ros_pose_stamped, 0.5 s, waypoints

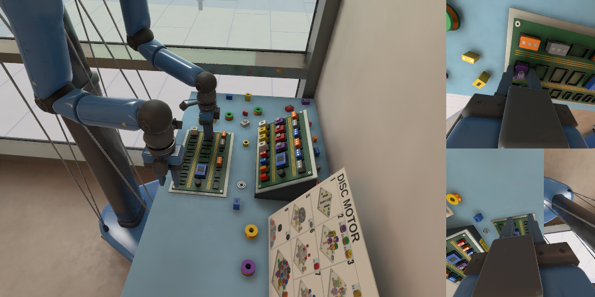R 256 -277 167, 0 0 -100, -100 1 0, 30. L 308 76 35, 0 0 -100, 0 -100 0, 32. Base. Camera 452 -717 761, -8 69 -72, 99 10 0
right_pose: {position: {x: 0.2556, y: -0.2767, z: 0.1674}, orientation: {x: 0.705, y: -0.709, z: 0.001, w: 0.001}}
right_gripper: {position: 0.0300}
left_pose: {position: {x: 0.3081, y: 0.0761, z: 0.0351}, orientation: {x: 1.000, y: -0.002, z: -0.001, w: 0.002}}
left_gripper: {position: 0.0320}
base: {forward: 0.0000, left: 0.0000, turn_left: 0.000}

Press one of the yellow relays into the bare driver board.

right_pose: {position: {x: 0.2555, y: -0.2765, z: 0.1677}, orientation: {x: 0.705, y: -0.709, z: 0.000, w: 0.002}}
left_pose: {position: {x: 0.3085, y: 0.0757, z: 0.0534}, orientation: {x: 1.000, y: -0.002, z: -0.001, w: 0.001}}
base: {forward: 0.0002, left: 0.0000, turn_left: 0.000}
